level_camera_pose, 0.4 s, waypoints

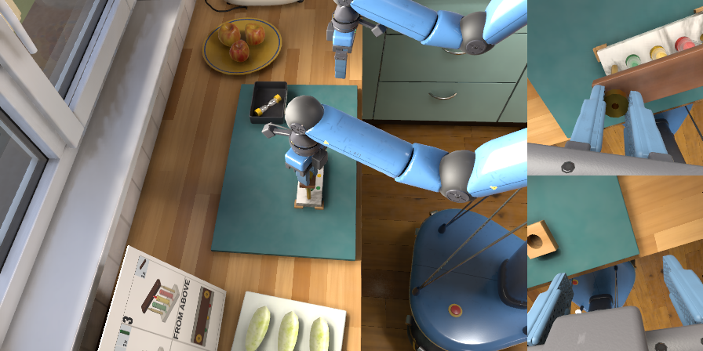R 120 919 925, 0 100 0, 26 0 97, 94. L 3 919 562, 0 100 0, 61 0 79, 23. Camera 1066, -9 85 52, 99 11 0
R530730481500600500526500597094 L501730391500600500561500579023

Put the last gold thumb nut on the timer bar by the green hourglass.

R530730481500600500525500597094 L501730390500600500562500578000
